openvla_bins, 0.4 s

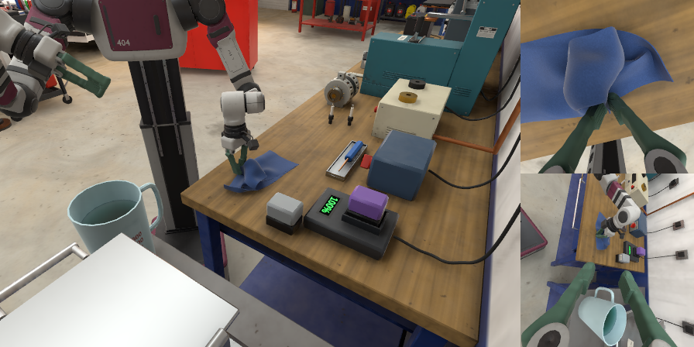R -361 -197 682, 75 41 51, 60 -11 -79, 40. L -65 -14 944, 5 84 54, -58 46 -67, 3. Camera 1453, 0 -81 -59

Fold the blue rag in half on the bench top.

128 128 128 128 128 128 102 128 128 128 128 128 128 13
